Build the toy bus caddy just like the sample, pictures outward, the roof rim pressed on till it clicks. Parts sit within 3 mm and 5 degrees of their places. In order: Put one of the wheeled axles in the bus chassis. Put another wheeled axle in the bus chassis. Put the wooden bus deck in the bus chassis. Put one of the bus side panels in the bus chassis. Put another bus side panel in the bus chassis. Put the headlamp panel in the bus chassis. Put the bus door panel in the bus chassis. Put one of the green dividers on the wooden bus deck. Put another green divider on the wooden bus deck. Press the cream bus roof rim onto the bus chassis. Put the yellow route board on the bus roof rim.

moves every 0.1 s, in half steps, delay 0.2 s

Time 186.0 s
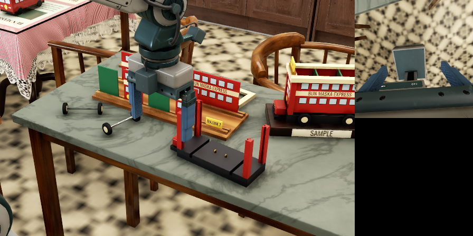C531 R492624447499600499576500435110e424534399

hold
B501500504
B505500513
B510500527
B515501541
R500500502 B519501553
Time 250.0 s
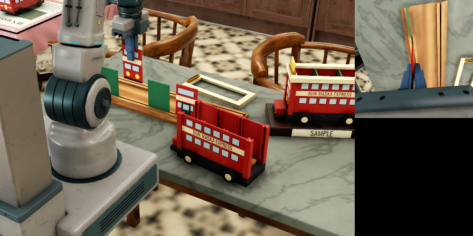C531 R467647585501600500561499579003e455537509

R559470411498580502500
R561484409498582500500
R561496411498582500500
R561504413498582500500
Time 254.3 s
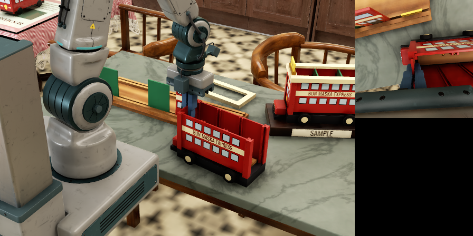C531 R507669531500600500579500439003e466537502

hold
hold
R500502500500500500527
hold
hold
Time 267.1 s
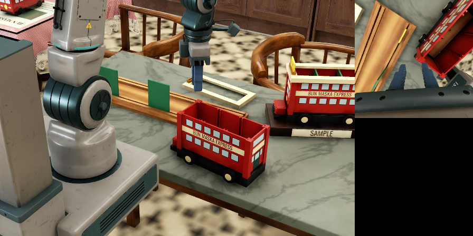C531 R509653545500600499503499400032e459536501

R450500561500536500500
R448504565502536502500
R446506567502536502500
R446516567500534500500
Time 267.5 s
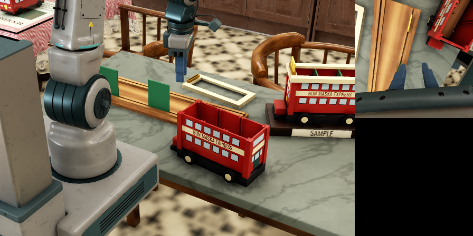C531 R498653558500600500476500403032e457536506

R446530567500532500500
R457540554500526500500
R476540531502514500500
R491528510502506500500
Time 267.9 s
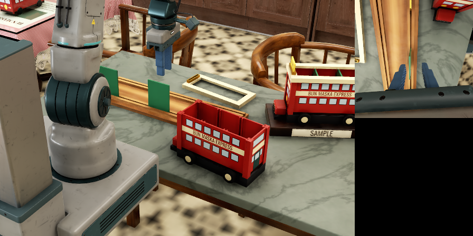C531 R487658572500600500453499411032e456539517

R498512500
R500502500
hold
hold
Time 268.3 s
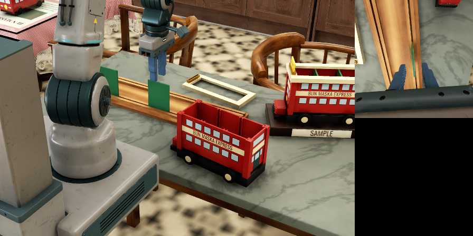C531 R485662574500600500449500414032e456541520

R502508500
R502522500
R504540500
R502552500
R502548500
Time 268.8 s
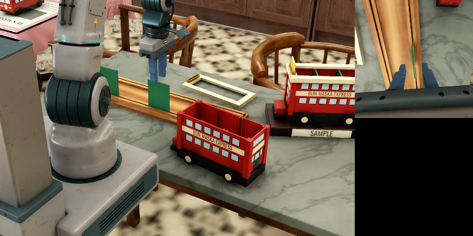C531 R485666574500600500449500414032e457542523

R500534500
R500520498
hold
R502502500500500500468
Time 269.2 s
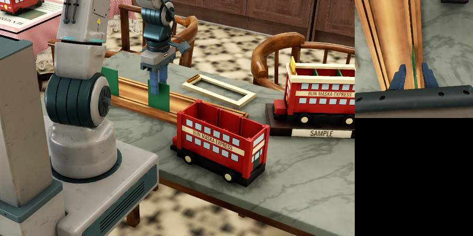C531 R485675574500600500449500414032e459545529

hold
hold
hold
hold
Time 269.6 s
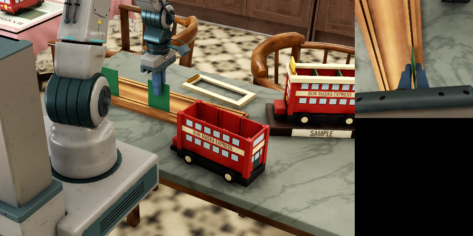C531 R485675574499600500449500414003e459545529

hold
R500482500
R502458500500496500500
R504426494500482500500
R509400486500464500500
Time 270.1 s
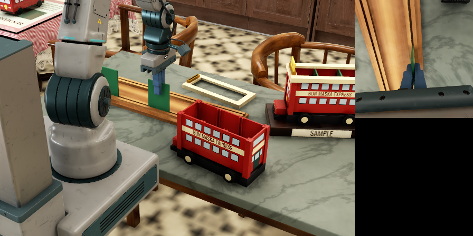C531 R485673574499600500450500414003e458544526

R522386469500448500500
R533386450500436500500
R546408429500428500500
R553436411498424500500
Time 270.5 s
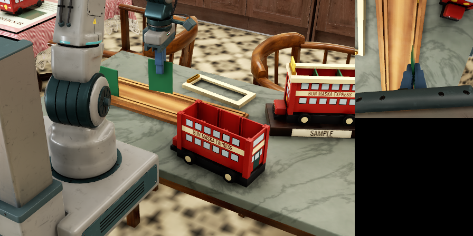C531 R489652570500600501477501403003e455536506

R560464399498424500500
R566482394498424500500
R571494388498424500500
R573498388498428500500
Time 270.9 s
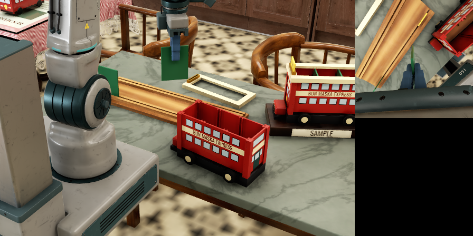C531 R501639551499600501532501405003e453534491

R568502394498440500500
R562506405498452498500
R544514432500470498500
R524518459500486500500
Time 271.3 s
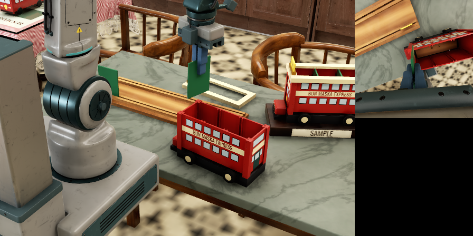C531 R516639529499600500572501431003e453534486

R509514483498494500500
hold
hold
hold
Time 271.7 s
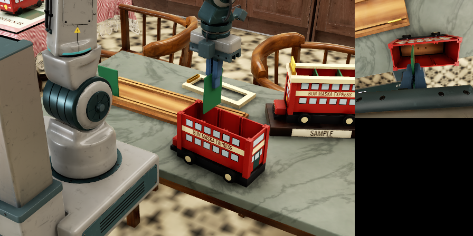C531 R520641521499600500579500439003e454534487

hold
R500506500
R500512498
R500514498
R500512500
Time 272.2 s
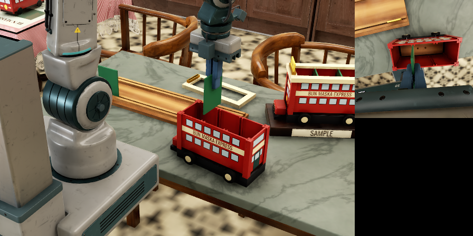C531 R520642521500600500579500439003e455534488

R500508500
hold
hold
hold
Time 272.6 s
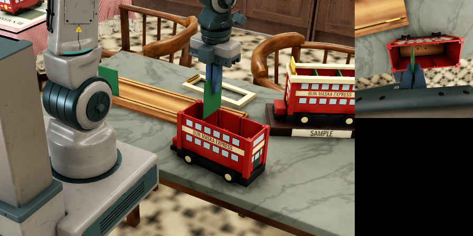C531 R520645521500600500579500439003e455534489

hold
R498500500
R498502498
hold
R500500500
hold
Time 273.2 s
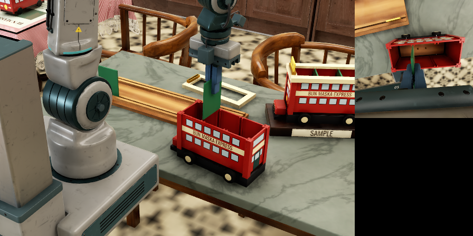C531 R520645521500600500579500439003e455534489

hold
R500500500
R500502500
R500506500
R500512500
R500512500
hold
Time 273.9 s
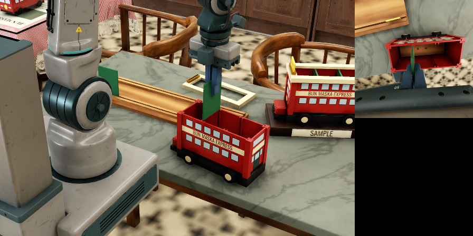C531 R520646521500600500579500439003e456534489

hold
hold
R500508500
R500524500
R502542500
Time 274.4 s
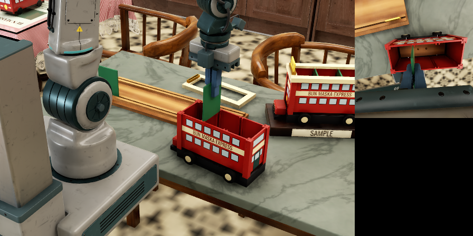C531 R520647521500600500579500439003e456534490

R500554500
R500562500
R500564500
R500558500
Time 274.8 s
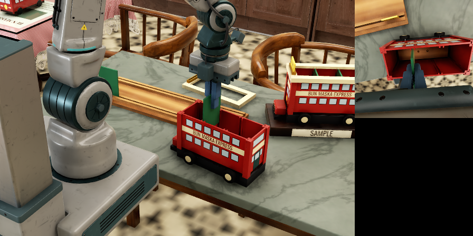C531 R520660521499600499579500439003e463536498

R500544500
R500530500
R500520500
R500512500
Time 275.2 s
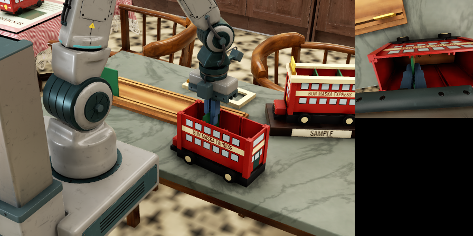C531 R520668521500600500579500439003e469538505

hold
hold
R500500500500500500527
hold
hold
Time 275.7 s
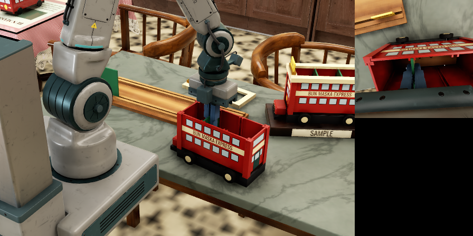C531 R520670521500600500579500439003e470539505

hold
hold
hold
R500490500
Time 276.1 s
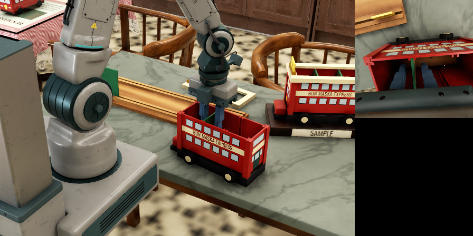C531 R520670521500600500579500439030e470539505

R500472500
R498448502
R496430504
R481432519500508500505
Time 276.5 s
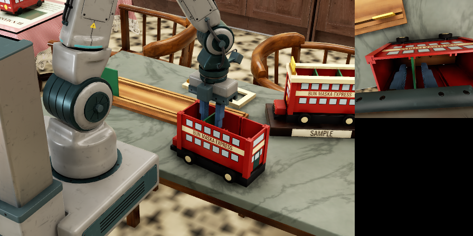C531 R520666521500600500579500439030e466537501

R459452544500518500500
R440472565500526500497
R432488574500532500500
R432496572500536502500
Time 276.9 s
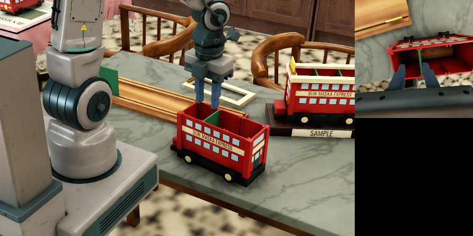C531 R512653529500600500572500430033e457534493

R434500570500538502500
R438500566500538500500
R440500565502536500500
R442500561502536502500
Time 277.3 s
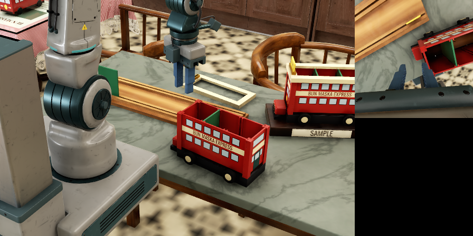C531 R500653542500600499554499416032e454534495

R444500559502536502500
R444500559500538500500
R444500559500538500500
R444500559502536500500
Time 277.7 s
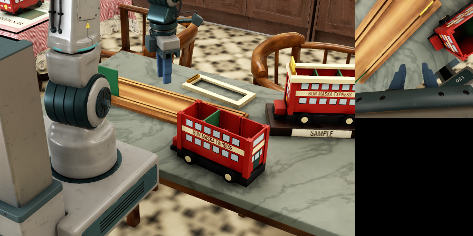C531 R487653555500600500529500404032e453535499

R447500557502536502500
R444500559500536502500
R444500561500536500500
R442500563500536500500
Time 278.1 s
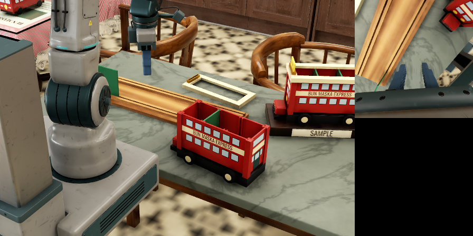C531 R475652567499600500502500400032e452536506

R440500563502538500500
R436502566502538500500
R432506570500536500500
R434516572500534502500
